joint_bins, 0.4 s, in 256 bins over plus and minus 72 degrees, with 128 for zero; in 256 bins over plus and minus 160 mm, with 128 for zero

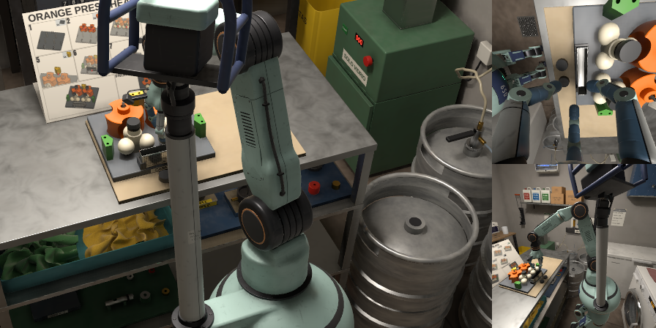R joints -14 8 112 -3 53 48, 401 98 156, 1 0 -100, 84 -54 1, 45, tips 0 -30 146, 26 15 147, -26 15 146. Torso joints 279. Base. Camera -1016 544 1444, 66 -31 -69, -39 -92 4

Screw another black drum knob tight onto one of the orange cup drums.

122 129 140 126 115 86 80 128 128 128 128 128 128 128 128 128 128 128 128 128
